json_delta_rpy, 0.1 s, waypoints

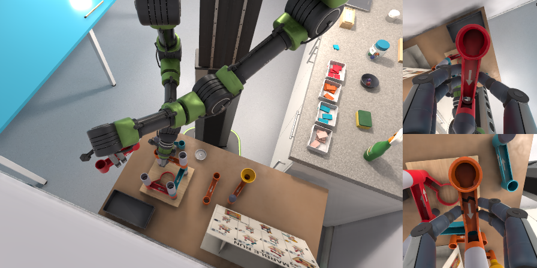R 315 -230 963, -6 1 -100, -93 35 6, 22, tips 0 -20 144, 12 19 146, -12 19 146. L 422 -381 1236, 4 3 -100, -71 -70 -6, 21, tips 0 19 144, 12 -19 146, -12 -19 146. Base. Camera 736 -95 2065, -45 1 -89, -3 100 3

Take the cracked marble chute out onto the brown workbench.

{"right": {"position": {"x": -1.3, "y": 0.9, "z": 12.6}, "rotation": {"roll": 0.5, "pitch": -0.6, "yaw": 0.4}, "grip": 0.05, "thumb": {"thumb_x": 0.0, "thumb_y": 22.7, "thumb_z": -9.9}, "index": {"index_x": 0.0, "index_y": -19.3, "index_z": -7.0}, "middle": {"middle_x": 0.0, "middle_y": -19.3, "middle_z": -7.0}}, "left": {"position": {"x": -0.5, "y": 0.4, "z": -0.7}, "grip": 0.05, "thumb": {"thumb_x": 0.0, "thumb_y": -19.0, "thumb_z": -8.0}, "index": {"index_x": 0.0, "index_y": 17.8, "index_z": -7.0}, "middle": {"middle_x": 0.0, "middle_y": 17.9, "middle_z": -7.0}}, "base": {"forward": -0.4, "left": 0.4, "turn_left": 0.0}}
